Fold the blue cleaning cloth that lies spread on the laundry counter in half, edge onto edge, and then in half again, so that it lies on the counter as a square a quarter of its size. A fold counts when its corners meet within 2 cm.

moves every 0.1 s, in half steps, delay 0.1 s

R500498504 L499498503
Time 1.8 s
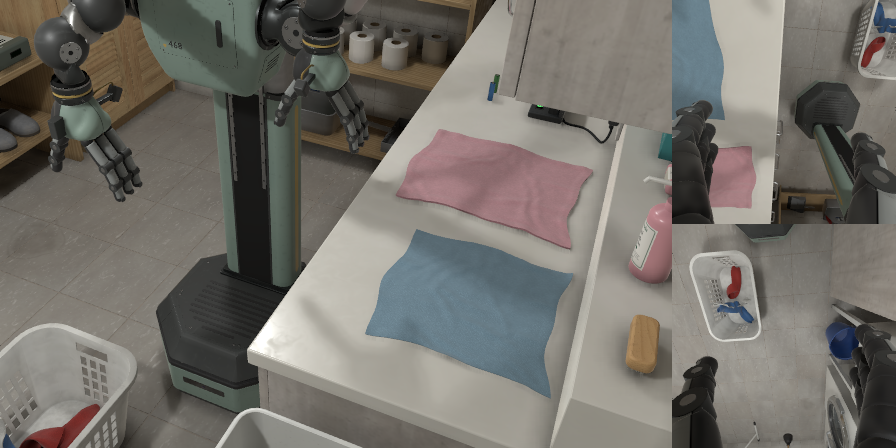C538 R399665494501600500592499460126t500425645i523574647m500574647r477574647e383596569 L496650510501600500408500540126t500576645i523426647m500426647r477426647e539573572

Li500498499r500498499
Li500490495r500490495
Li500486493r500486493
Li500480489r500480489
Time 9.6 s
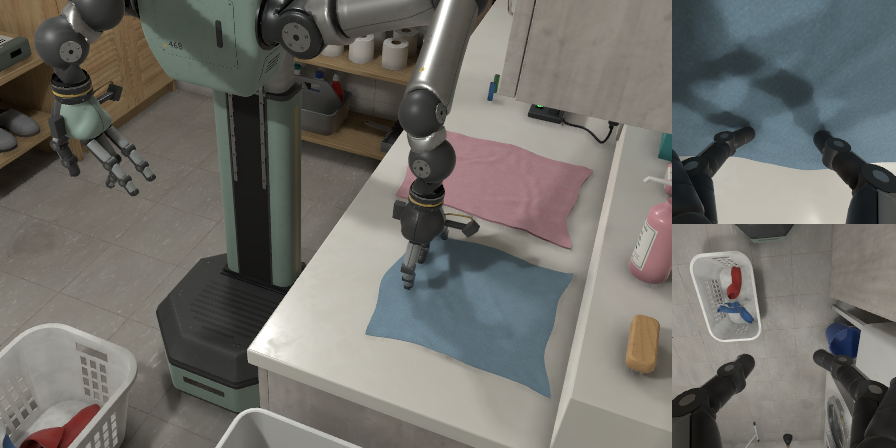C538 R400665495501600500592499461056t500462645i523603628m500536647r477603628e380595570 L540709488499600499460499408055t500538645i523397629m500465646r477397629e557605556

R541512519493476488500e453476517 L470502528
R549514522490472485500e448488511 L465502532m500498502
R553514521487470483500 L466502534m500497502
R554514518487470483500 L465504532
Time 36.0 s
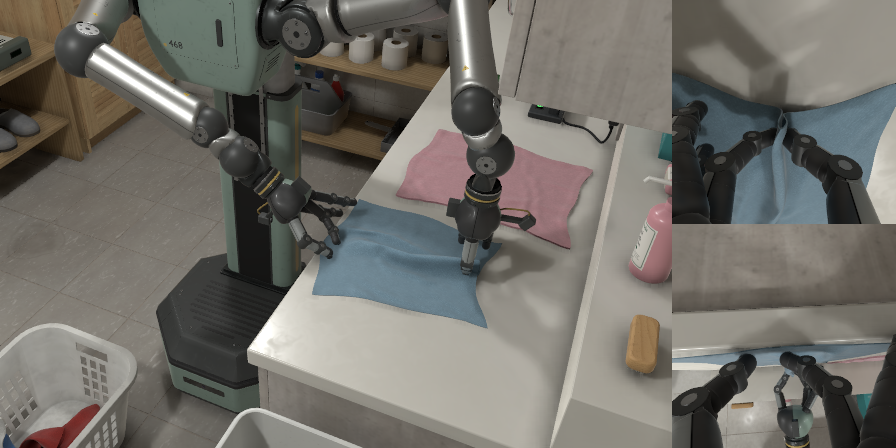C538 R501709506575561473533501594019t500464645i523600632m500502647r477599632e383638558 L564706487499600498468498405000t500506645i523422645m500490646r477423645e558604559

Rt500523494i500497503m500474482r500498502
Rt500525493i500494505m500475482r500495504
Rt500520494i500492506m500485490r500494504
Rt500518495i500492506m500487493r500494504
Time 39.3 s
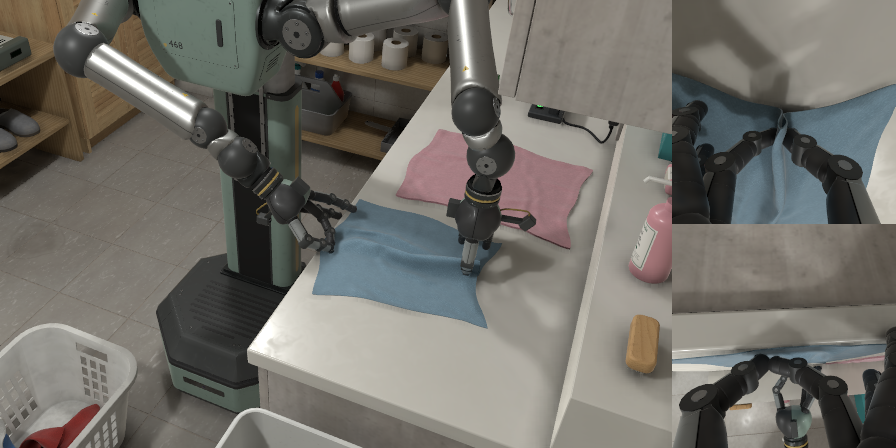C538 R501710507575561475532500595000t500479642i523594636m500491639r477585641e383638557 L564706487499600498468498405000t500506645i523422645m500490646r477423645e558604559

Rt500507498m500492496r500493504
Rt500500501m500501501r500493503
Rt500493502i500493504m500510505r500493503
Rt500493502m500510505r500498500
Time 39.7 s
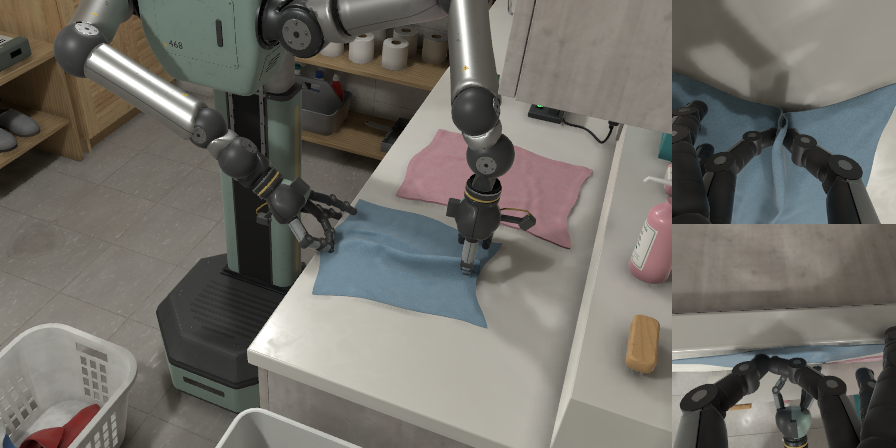C538 R501710507575561475532500595000t500478643i523593637m500494641r477577645e383638557 L564706487499600498468498405000t500506645i523422645m500490646r477423645e558604559

Rt500497501i500494504m500504502r500507497
Rt500508497i500494504m500488492r500510495
Rt500517493i500493504m500476483r500506497
Ri500493504m500479486r500499500
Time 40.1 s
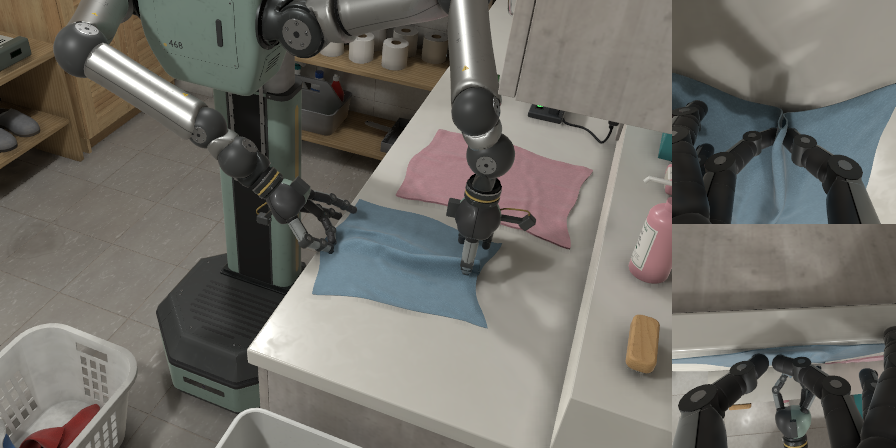C538 R501710507575561475532500595000t500479642i523593637m500492639r477584642e383638557 L564706487499600498468498405000t500506645i523422645m500490646r477423645e558604559

Rt500510497m500488493r500493503
Rt500503499m500497499r500493503
Rt500496501m500506503r500493503
Rt500492502m500511506r500495502
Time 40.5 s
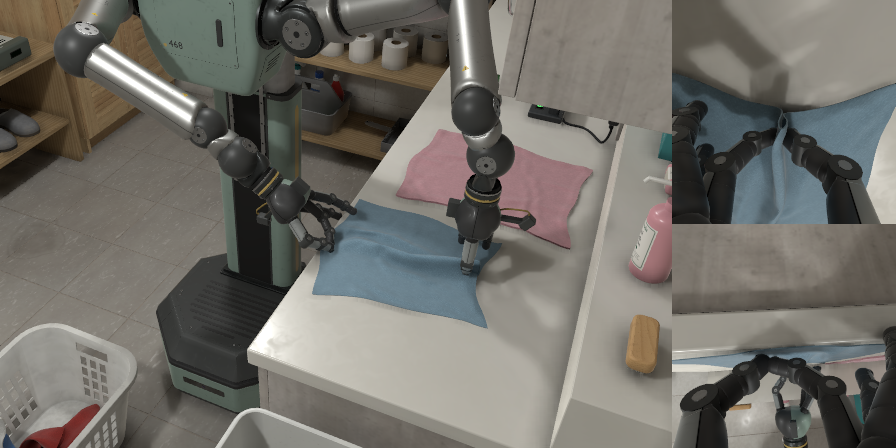C538 R501710507575561475532500595000t500478642i523592637m500493640r477577645e383638557 L564706487499600498468498405000t500506645i523422645m500490646r477423645e558604559

Rm500510505r500504499
Rt500498501i500494504m500501501r500510496
Rt500509497i500495503m500485491r500511495
Rt500518493i500494504m500474482r500504498
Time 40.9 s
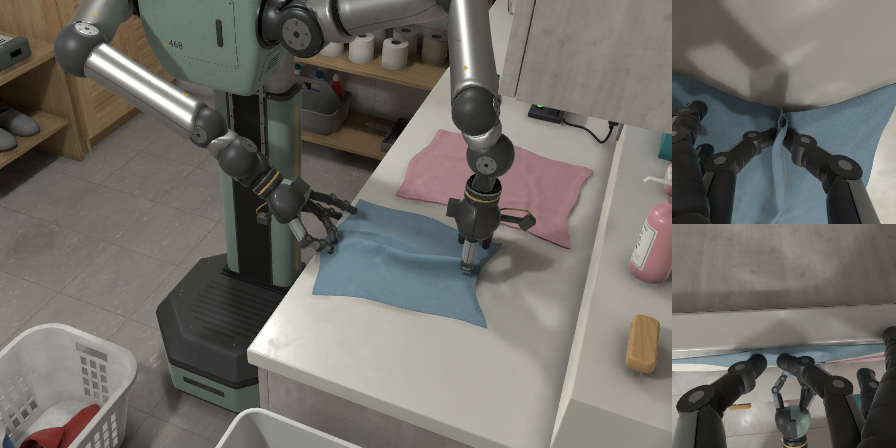C538 R501710507575561475532500595003t500476643i523592637m500496642r477584643e383638557 L564706487499600498468498405000t500506645i523422645m500490646r477423645e558604559

Rt500517494i500493504m500479486r500498501
Rt500511496i500493504m500488492r500495503
Rt500504499m500496498r500493504
Rt500497501m500505503r500493503
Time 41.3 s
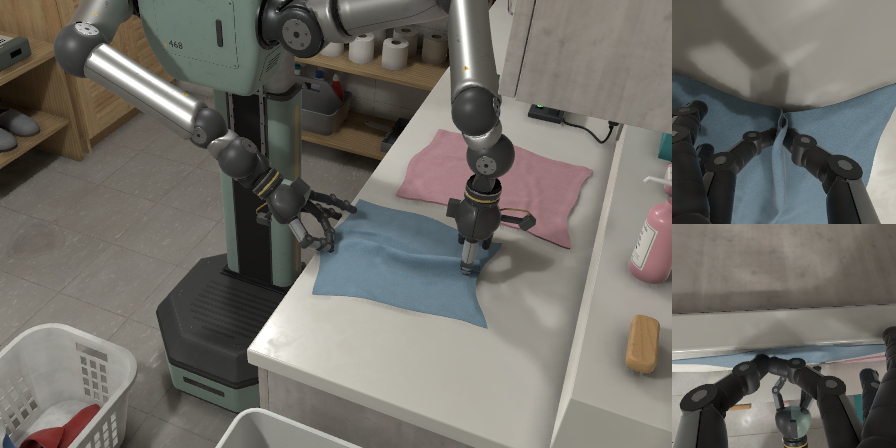C538 R501710507575561475532500595000t500479642i523592637m500491639r477581644e383638557 L564706487499600498468498405000t500506645i523422645m500490646r477423645e558604559

Rt500492502m500511506r500496502
Rm500510505r500502498
Rt500501500i500496503m500499499r500509495
Rt500511496m500483488
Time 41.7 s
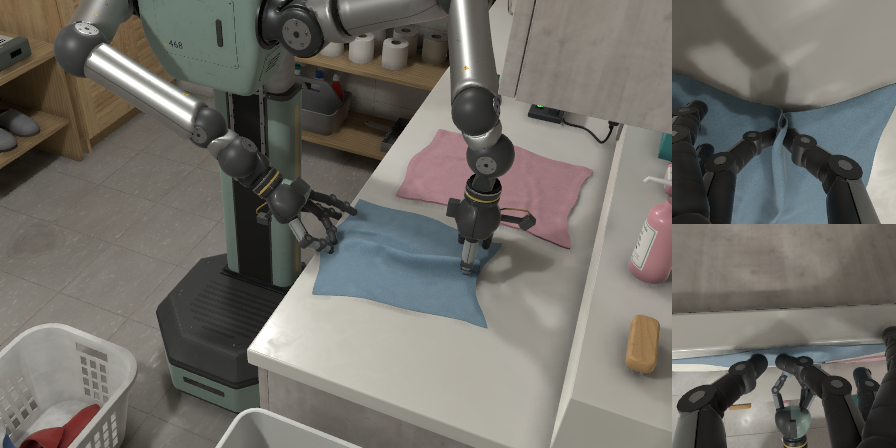C538 R501709507575561475531500595007t500475643i523592637m500500644r477580644e383638557 L564706487499600498468498405000t500506645i523422645m500490646r477423645e558604559

Rt500518494i500494504m500475483r500503498
Rm500482487r500498501
Rt500508497m500491495r500493503
Rt500501499m500499500r500493503
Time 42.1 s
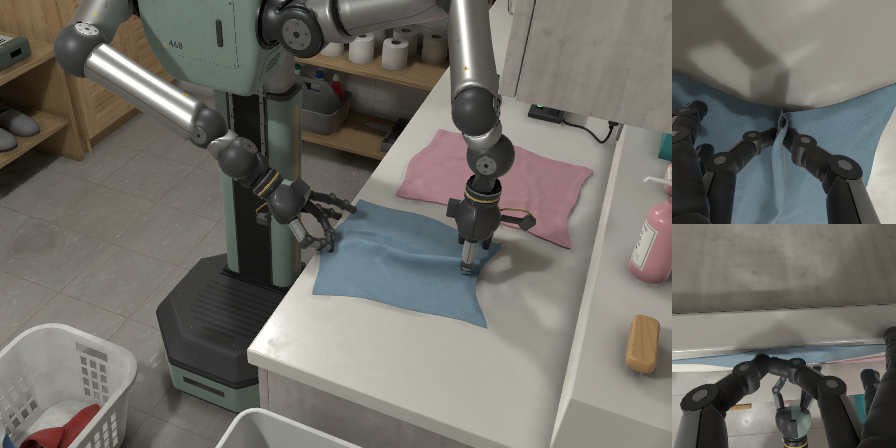C538 R501710507575561475532500595000t500479642i523593637m500491639r477582643e383638557 L564706487499600498468498405000t500506645i523422645m500490646r477423645e558604559

Rt500494502m500508505r500493503
Rt500493502m500511505r500497502
Rr500505498
Rt500502500i500494504m500496498r500511495
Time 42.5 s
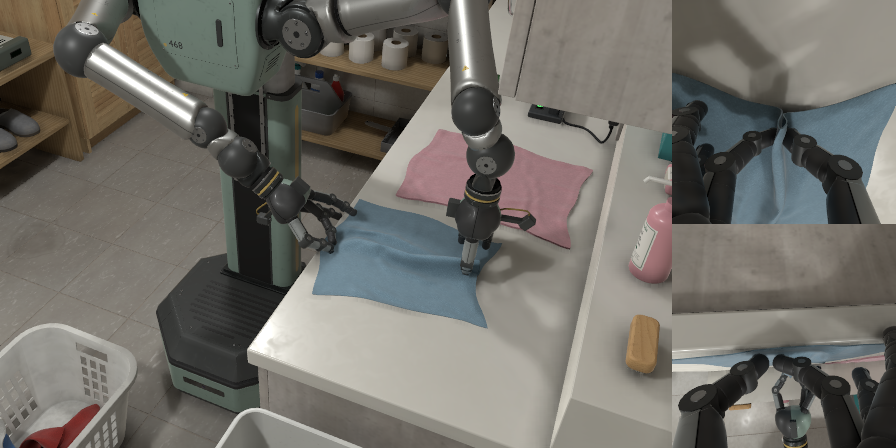C538 R501709507575561475532500595007t500475644i523592637m500500644r477577645e383638557 L564706487499600498468498405000t500506645i523422645m500490646r477423645e558604559

Rt500512496m500482489
Rt500518493i500493504m500475483r500503499
Rt500515494i500493504m500482487r500497502
Rt500508497m500490494r500493504
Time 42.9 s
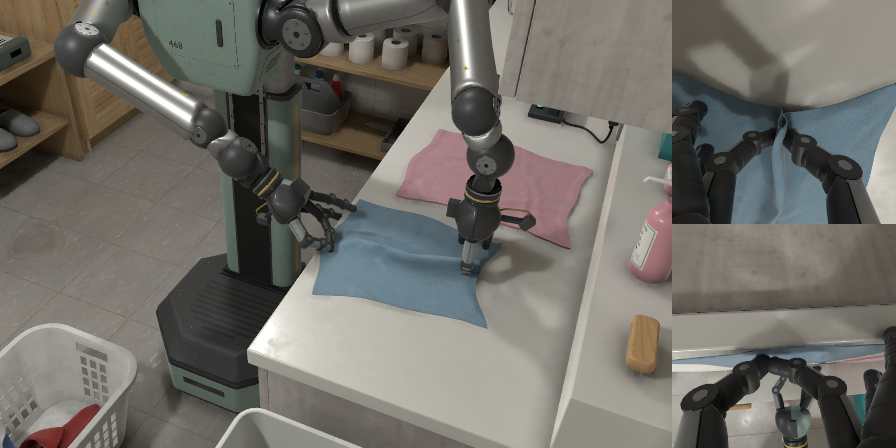C538 R501710507575561475532500595000t500480642i523592637m500491639r477584642e383638557 L564706487499600498468498405000t500506645i523422645m500490646r477423645e558604559

Rt500501500m500499500r500493504
Rt500494502m500508505r500493503
Rt500492502m500510505r500499500
Rt500495501m500506503r500505497
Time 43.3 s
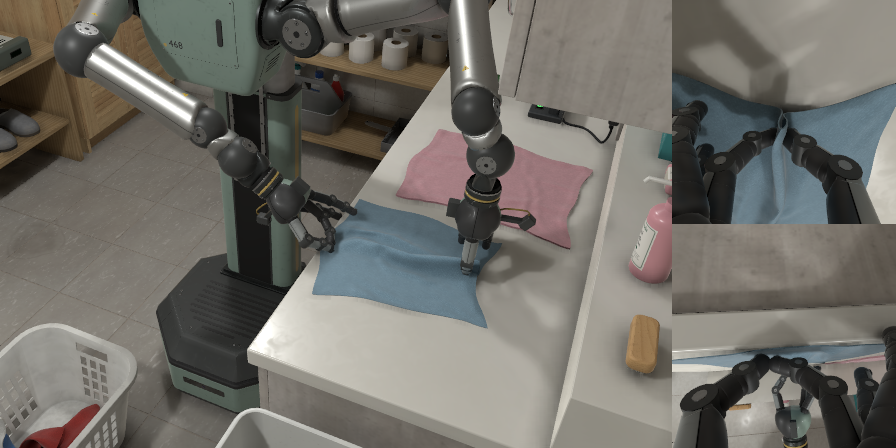C538 R501710507575561475531500595002t500477643i523592637m500497643r477577646e383638557 L564706487499600498468498405000t500506645i523422645m500490646r477423645e558604559

Rt500506498i500495503m500491494r500509495
Rt500516494m500478485r500506497
Rt500517494i500494504m500478485r500500499
Rt500512496m500486491r500495502
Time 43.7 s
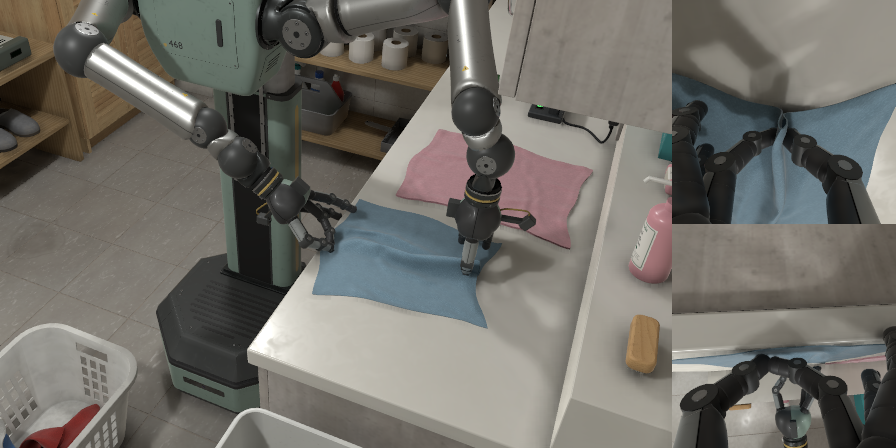C538 R501710507575561475532500595000t500480642i523592637m500491639r477584642e383638557 L564706487499600498468498405000t500506645i523422645m500490646r477423645e558604559

Rt500505498m500495497r500493503
Rt500498500m500504502r500493503
Rt500492502i500493504m500511506r500494503
Rm500510505r500502500
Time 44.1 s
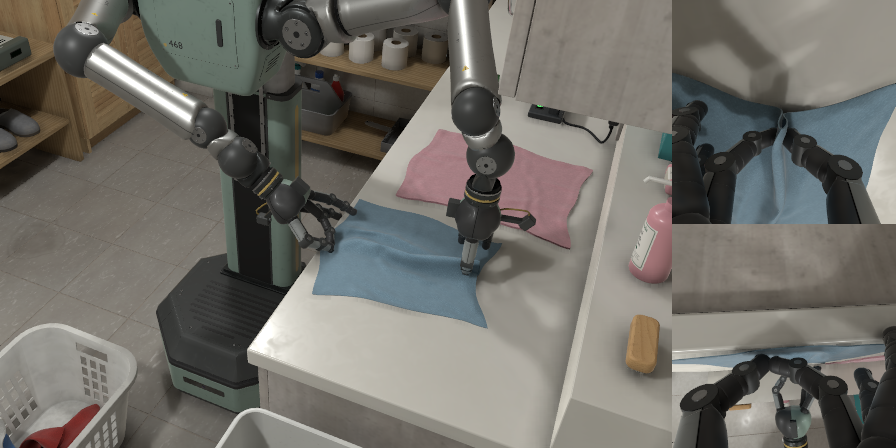C538 R501710507575561475532500595000t500478643i523592637m500495641r477576646e383638557 L564706487499600498468498405000t500506645i523422645m500490646r477423645e558604559

Rt500496501i500494504m500504502r500509496
Rt500507498i500496503m500488493r500511495
Rt500516494i500495503m500476484r500506497
Rt500517494i500493504m500477485r500499500
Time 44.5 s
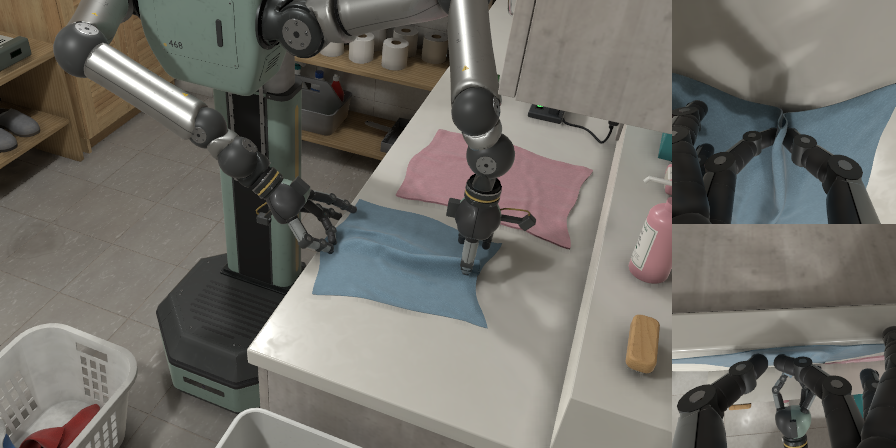C538 R501710507575561475532500595000t500479642i523593637m500492639r477585642e383638557 L564706487499600498468498405000t500506645i523422645m500490646r477423645e558604559

Rt500513495i500493504m500485489r500496502
Rt500506498m500494496r500493503
Rt500499500m500502501r500493503
Rt500492502i500493504m500511506r500493503
Rr500499500
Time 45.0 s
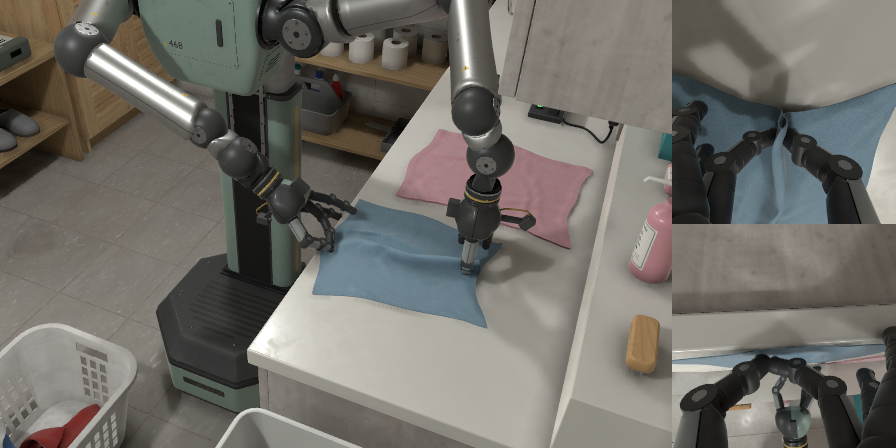C538 R501710507575561475532500595000t500479642i523592637m500492639r477578645e383638557 L564706487499600498468498405000t500506645i523422645m500490646r477423645e558604559

R500494500i500495503m500510505r500504498
R500488500502504499500t500492502i500501500m500518504r500512494
R500480500t500489501i500507495m500530503r500519490
R503476503500502500500t500489501i500506496m500532501r500518489
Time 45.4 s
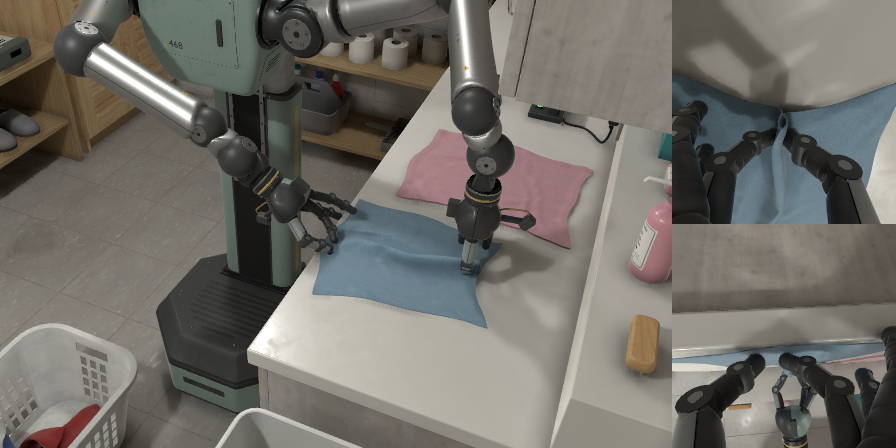C538 R501708507575561475532499595021t500470644i523593637m500509646r477583642e383637557 L564706487499600498468498405000t500506645i523422645m500490646r477423645e558604559

R502482506t500492500i500509493r500513491
R500490506498500501500t500496500
R499496503r500508493
Rm500501500r500506494
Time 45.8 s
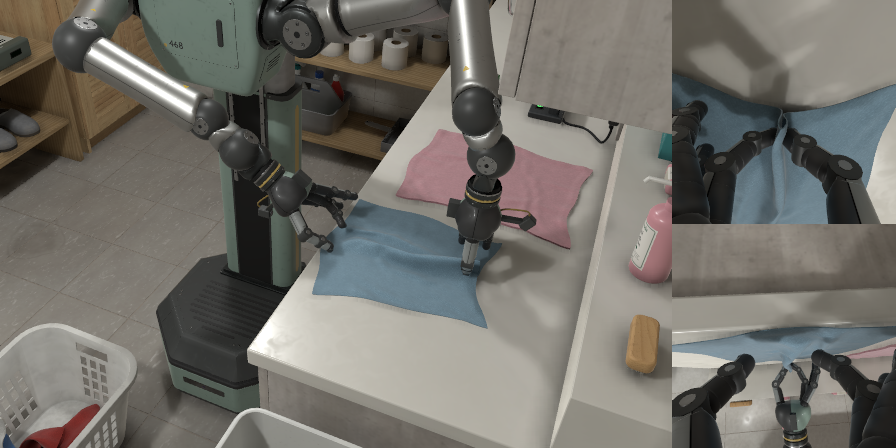C538 R501706507575562475532500595055t500462645i523601631m500535647r477597634e383636558 L564706487499600498468498405000t500506645i523422645m500490646r477423645e558604559

R499500503t500501500r500504496
R499500503498500501500r500502498
R499500503
Rr500502498
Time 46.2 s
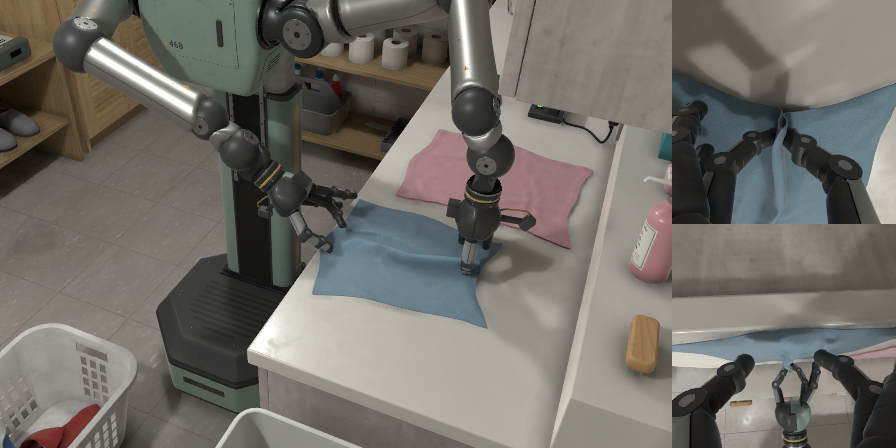C538 R501706507574562474532501595056t500462645i523602629m500537647r477599632e383636558 L564706487499600498468498405000t500506645i523422645m500490646r477423645e558604559

Rr500504496
R501500502
R501500502498498501500r500503498
hold
R499498503r500503497
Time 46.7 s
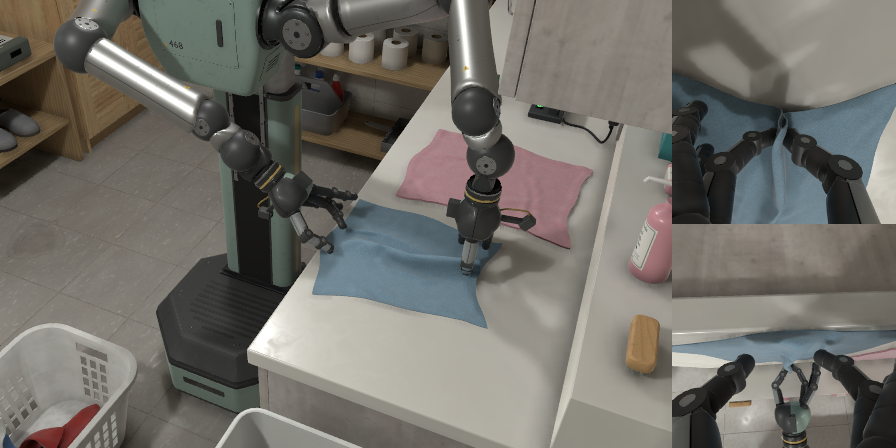C538 R502706507574562474532501595056t500462645i523602629m500537647r477600632e383636558 L564706487499600498468498405000t500506645i523422645m500490646r477423645e558604559

Rr500502498
R499500503
hold
R501502504
